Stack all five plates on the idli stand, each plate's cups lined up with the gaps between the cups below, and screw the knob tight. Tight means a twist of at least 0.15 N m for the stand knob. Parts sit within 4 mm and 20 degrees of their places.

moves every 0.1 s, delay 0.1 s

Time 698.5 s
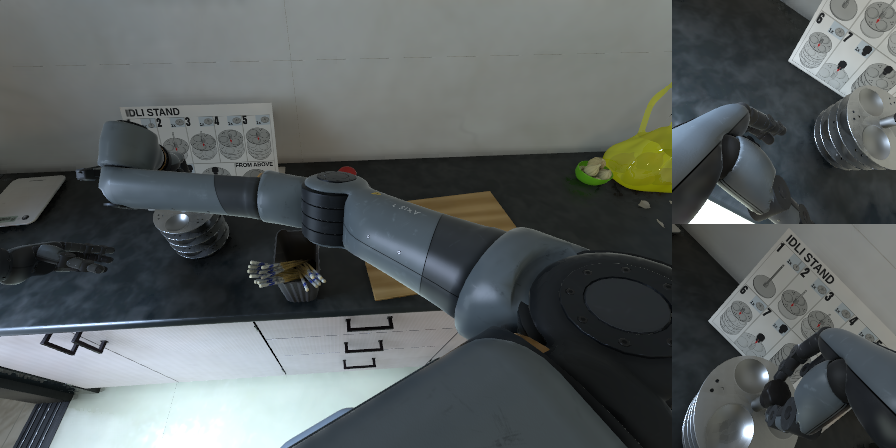C551 R412615370500600498478501598015t517524624i525566625m506545563r486543556e502573317 L379629331580559515552445435096t517513622i529394623m506393625r482393621e378560227

R500500499501505499500
hold
R500500500500500500500
hold
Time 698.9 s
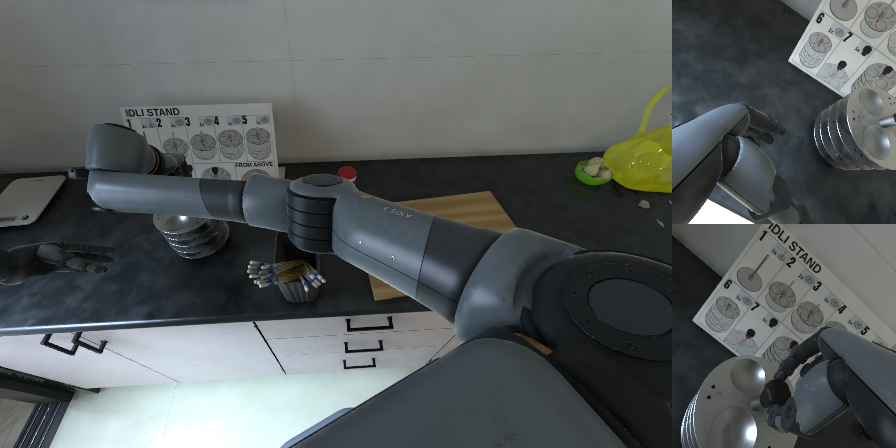C551 R412615369500600499488501599015t517524624i525566625m506545563r486543556e499572314 L379629331580559515552445435096t517513622i529394623m506393625r482393621e378560227

Rt501505499i500495499
Rt500501500i500499500
Rt500499500i500501500
Rt500498500i500502500
Rt500498500i500502500
Rt500497500i500503500
Rt501494500i501507500m500499503r500499503
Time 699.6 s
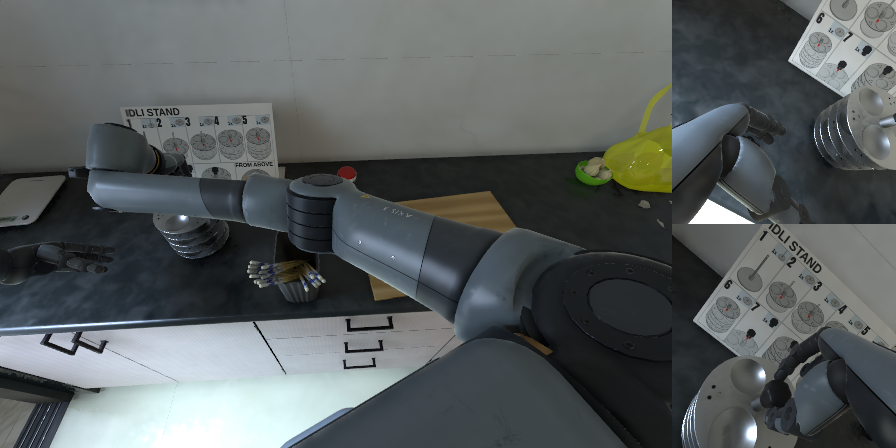C551 R412615369500600499488501599019t516522624i526569625m506545563r486543556e499572314 L379629331580559515552445435096t517513622i529394623m506393625r482393621e378560227

Ri501507500m500498507r500499505
Rt500496500m500499508r500499505
Rm500499507r500499506
Rm500500505r500499505
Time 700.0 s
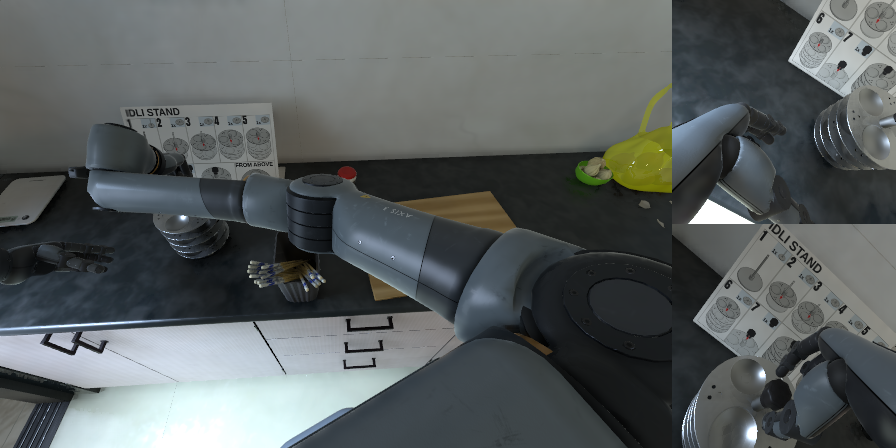C551 R412615369500600499488501599027t517516624i526576625m506543570r487542561e499572314 L379629331580559515552445435096t517513622i529394623m506393625r482393621e378560227

Rr500499504
R501500500500497500500m500501502
R501500500500490500500e512503511
R501500501500481500500
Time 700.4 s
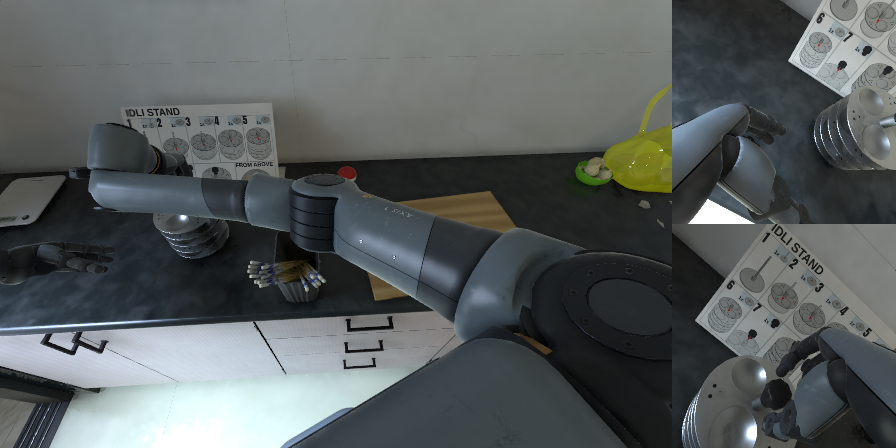C551 R412615369500600499485501599028t517516624i526576625m506544574r487540566e500572315 L379629331580559515552445435096t517513622i529394623m506393625r482393621e378560227

R500500502500472500500
R500500502500466500500
R500500501499463500500
R500499501499462500500
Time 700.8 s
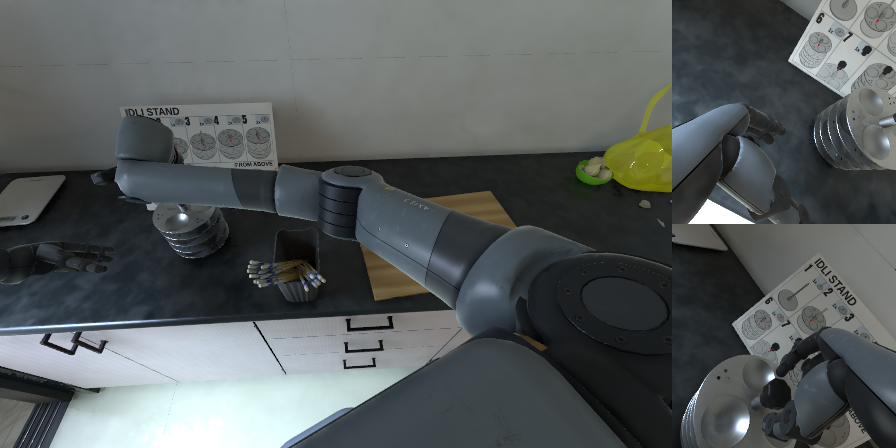C551 R412615370501600499444501583028t517516624i526576625m506544575r487540566e508574321 L379628331580559515552445435096t517513622i529394623m506393625r482393621e378560227

R500500501499463501500e514494511
R499499501499463501500
R499498501500463500500
R499499500500466500500
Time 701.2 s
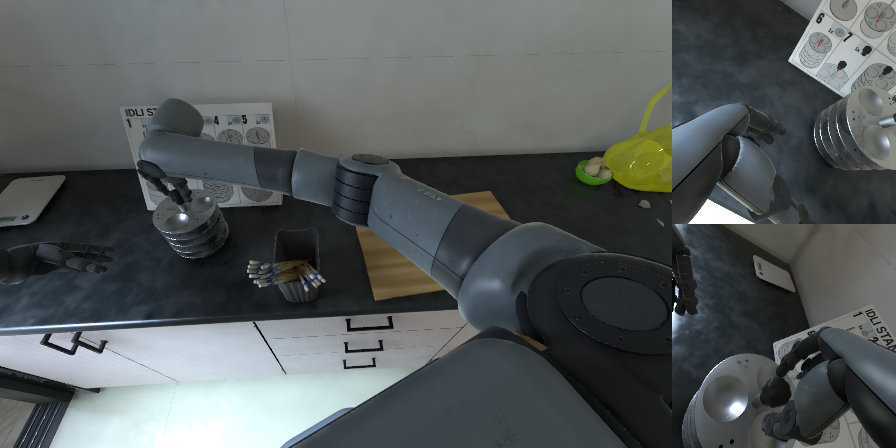C551 R411615372502600499409502541028t517516624i526576625m506544575r487540566e514572325 L379629331580559515552445435096t517513622i529394623m506393625r482393621e378560227

R499499500499473501500
R499500500499481501500
R500499499500491500500
hold
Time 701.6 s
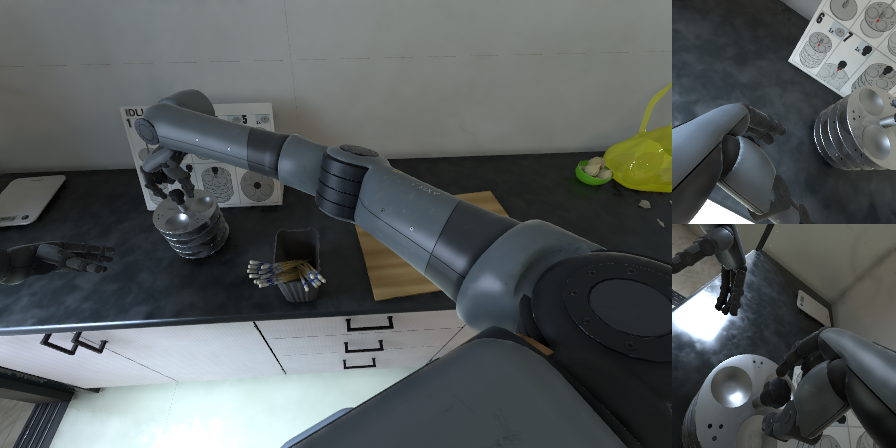C551 R411615373501600499400501507028t517516624i526576625m506544575r487540566e509567324 L379629331580559515552445435096t517513622i529394623m506393625r482393621e378560227

R501500500500500500500
hold
R500500500
Rt500505500i500496500
Ri499495500
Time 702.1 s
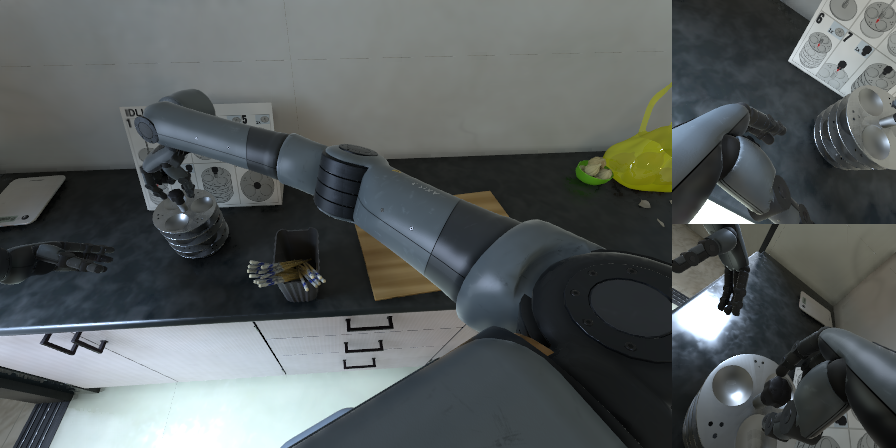C551 R411615372501600499400501506028t517516624i526576625m506544575r487540566e508567324 L379629331580559515552445435096t517513622i529394623m506393625r482393621e378560227

Rt500505500
Rt500505500i499495500
Rt500504500i499495500
Rt500504500i499495500
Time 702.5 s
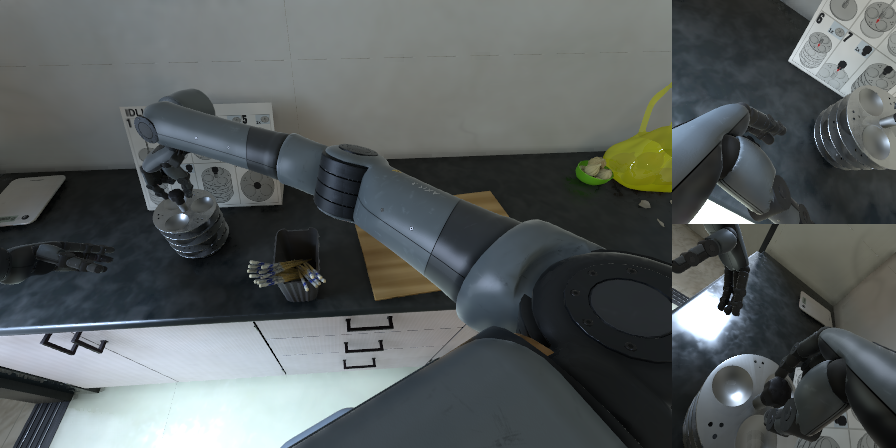C551 R411615372501600499400501506020t517521624i526571625m506544575r487540566e508567324 L379629331580559515552445435096t517513622i529394623m506393625r482393621e378560227

Rt500505500i500500499
Rt500505500i500501500
Rt500502499i499496499
Rt501507498i499488498m500500498r500500499
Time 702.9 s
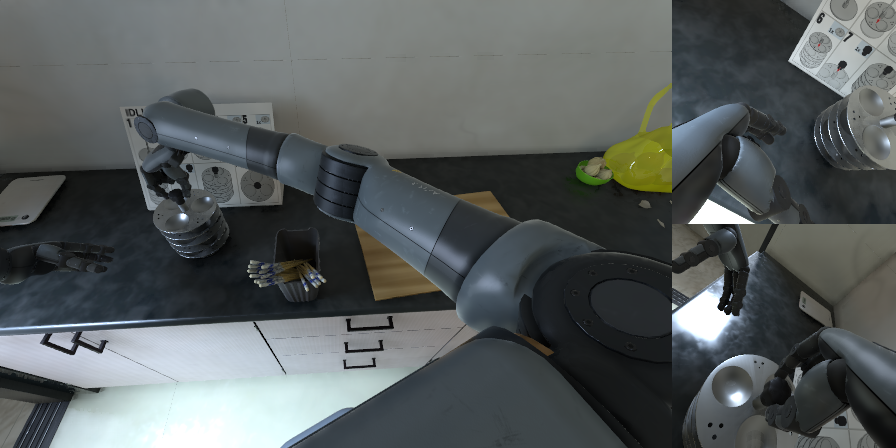C551 R411615373501600499400501506015t517525624i526570625m506544575r487540566e509567324 L379629331580559515552445435096t517513622i529394623m506393625r482393621e378560227

Rt501512496i498482495m500500497r500500497
Rt501514496i498482495m500500497
R501500500500501500500m500500497r500500497
R501499500500505500500t502515496m500500497r500500497
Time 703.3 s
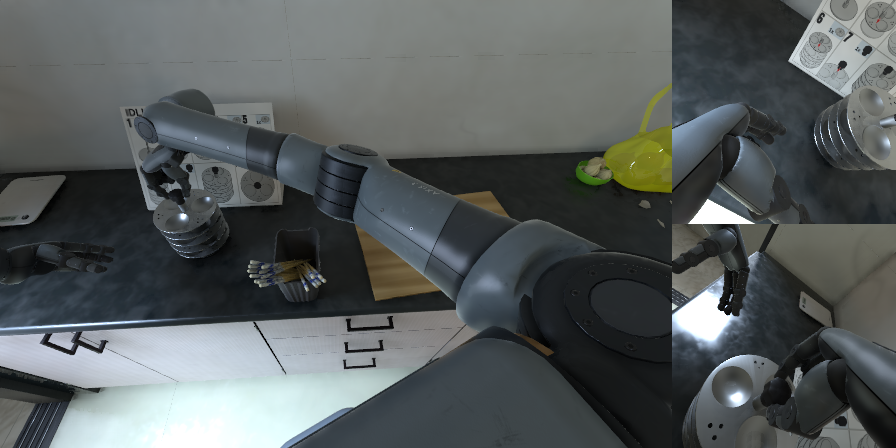C551 R411615372501600499400501506013t516526623i525567625m506544572r487540564e509567324 L379629331580558515552445435096t517513622i529394623m506393625r482393621e378560227

R501499501500509500500m500500497
R501499501500514500500t504516496m500500497r500500497
R501499501500518500500m500500497
R501499500500519500500i499483495m500500497r500501497
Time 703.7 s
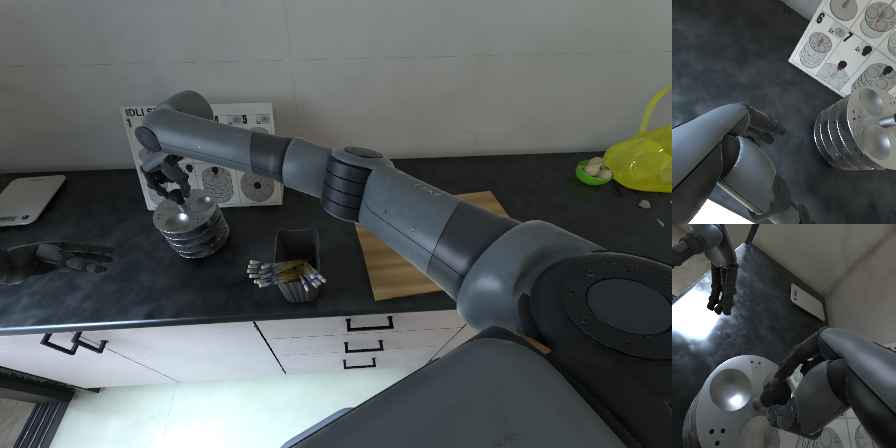C551 R411615372501600499402501519013t516526623i525567625m506544568r487540561e511569325 L379629331580559515552445435096t517513622i529394623m506393625r482393621e378560227

R501500500500518500500
R501500500501518500500m500500497r500501498
R501499500501519500500e503502501
R501500500500519500500
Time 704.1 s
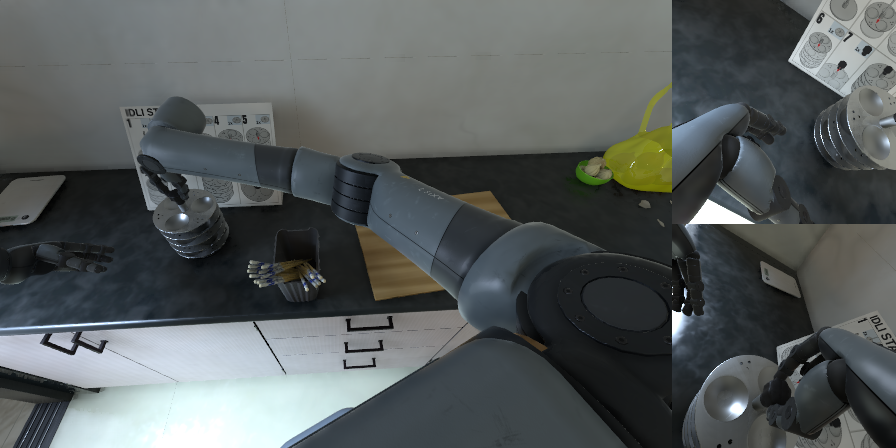C551 R411615372501600499411501545013t516526623i525567625m506544565r487541558e514572325 L379629331580559515552445435096t517513622i529394623m506393625r482393621e378560227

R501500500500519500500m500501499r500501499
R502500500500518500500
R501500500500518500500
R501500500500519500500
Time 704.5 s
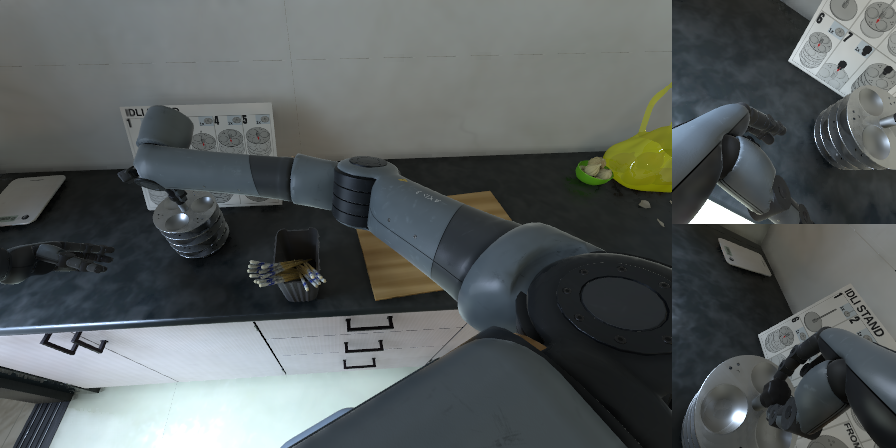C551 R412615371500600499427501568014t516526623i525567625m506545563r486542556e514573325 L379629331580559515552445435096t517513622i529394623m506393625r482393621e378560227

R501500500500519500500
R501500500500518500500
R501500500500518500500
R501500500500519499500
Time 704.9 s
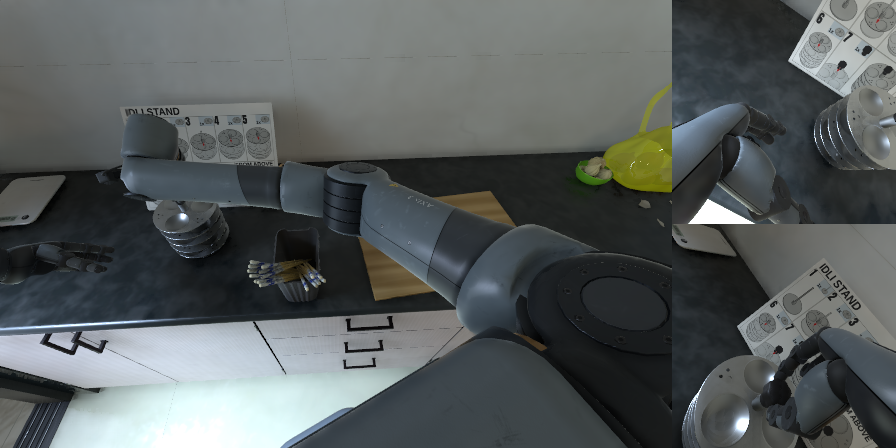C551 R412615370500600499449501586014t516526623i525566625m506545563r486543556e510574322 L379629331580559515552445435096t517513622i529394623m506393625r482393621e378560227

R501500500500519499500
R501500500500518500500
R501500500500516500500
R501500500500513500500
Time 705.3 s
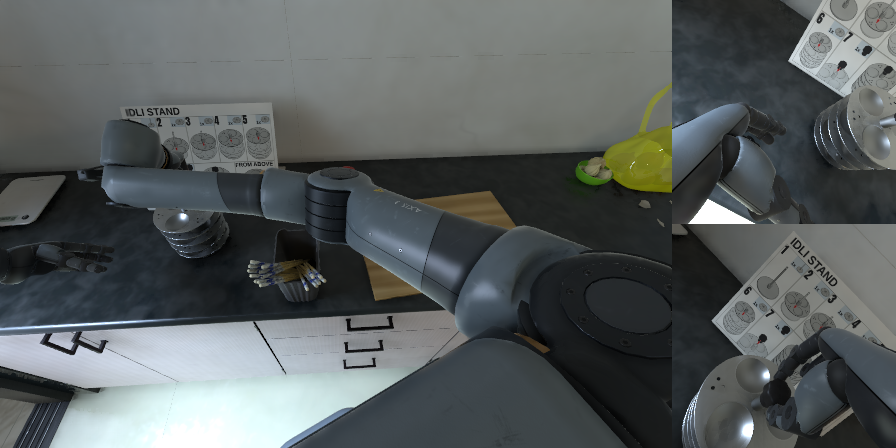C551 R412615370500600499474501597014t516526623i525566625m506545563r486543556e504573318 L379629331580559515552445435096t517513622i529394623m506393625r482393621e378560227

R501500500501509500500
R501500500500505500500
hold
hold
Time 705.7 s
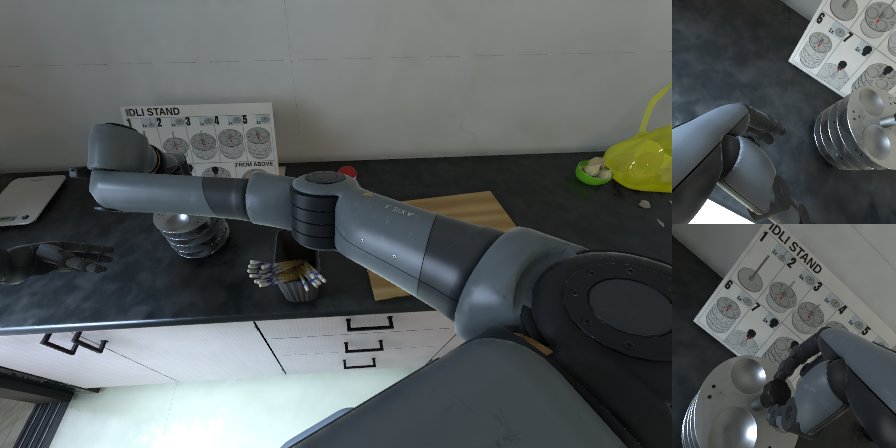C551 R412615369499600499488501599014t516526623i525566625m506545563r486543556e500571315 L379629331580559515552445435096t517513622i529394623m506393625r482393621e378560227

Rt503514497i499486496
Rt501506499i499494499
Rt500499500i500501500
Rt500499500i500501500
Rt500498500i500502500
Rt500498500i500502500
Rt500496500i500504500m500500501r500500501
Rt501492500i501508500m500499505r500499505
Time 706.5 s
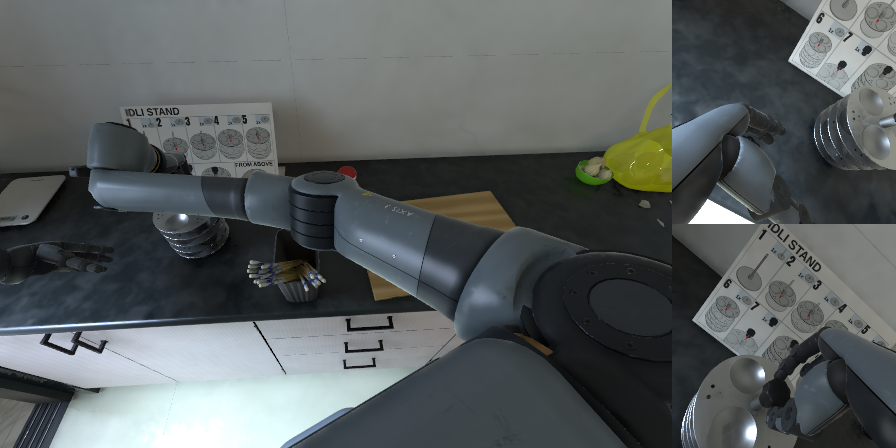C551 R412615369499600499489501599018t516523624i526569625m506545563r486543556e499571315 L379629331580559515552445435096t517513622i529394623m506393625r482393621e378560227

Rt501494500m500500506r500497506
Rm500500506r500498507
Rm500500506r500499505
Rm500499505r500500504
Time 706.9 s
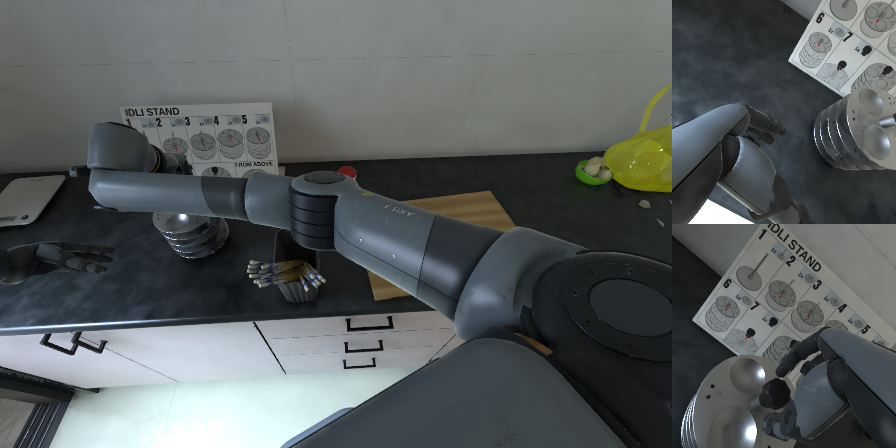C551 R412615369499600499489501599028t517516624i526577625m506545569r487540562e499571315 L379629331580559515552445435096t517513622i529394623m506393625r482393621e378560227

Rm500499504
hold
R500500500500499500500
R500500500500494500500
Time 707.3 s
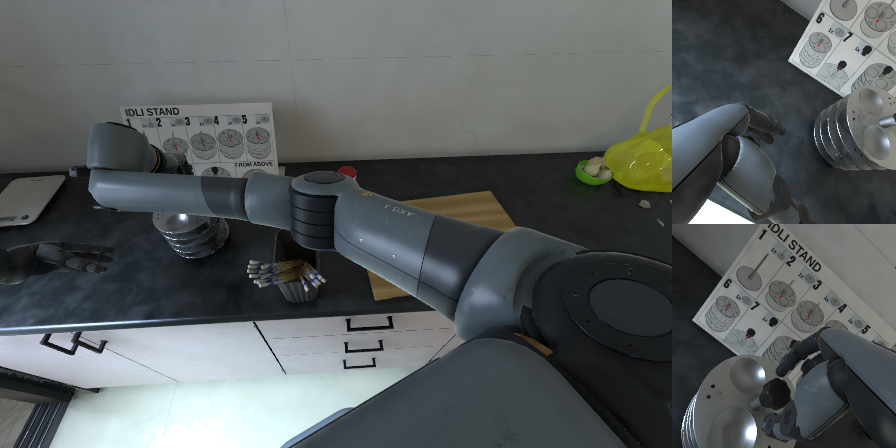C551 R412615369499600499489501599028t517516624i526577625m506544574r487540566e499571315 L379629331580559515552445435096t517513622i529394623m506393625r482393621e378560227

R500500501500486500500e514502512
R500500501500476500500
R500500501500468500500
R500500501500464500500
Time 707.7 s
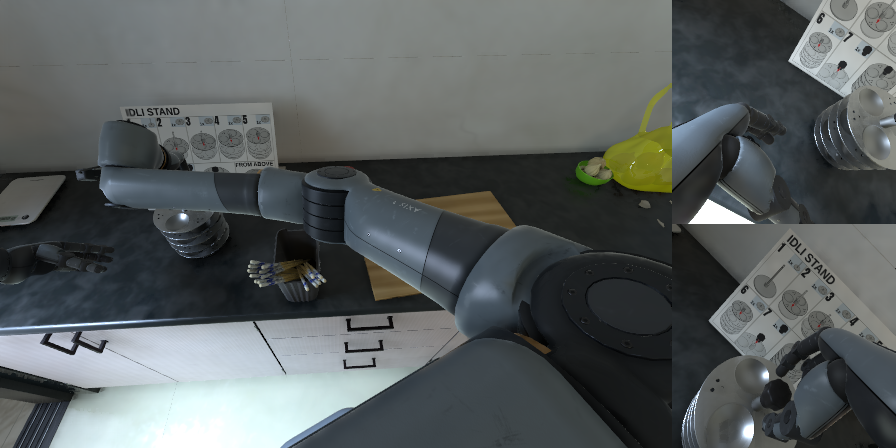C551 R412615370500600499469501595028t517516624i526577625m506544575r487540566e505572319 L379629331580559515552445435096t517513622i529394623m506393625r482393621e378560227

R500500501500462500500
R499499501500462500500
R499499501499462501500
R498499500499462501500
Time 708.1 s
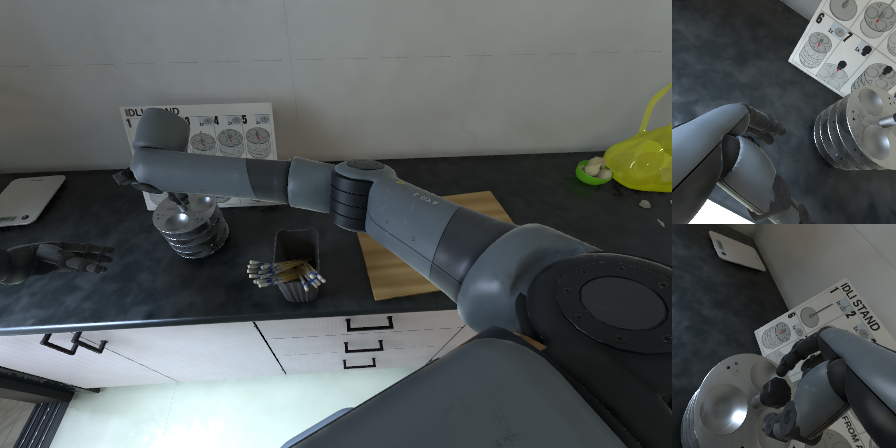C551 R412616371501600500428501570028t517516624i526577625m506544575r487540566e513573324 L379629331580559515552445435096t517513622i529394623m506393625r482393621e378560227

R499499501499463500500
R499499500499469500500
R499499500500477501500
R499500499500487501500
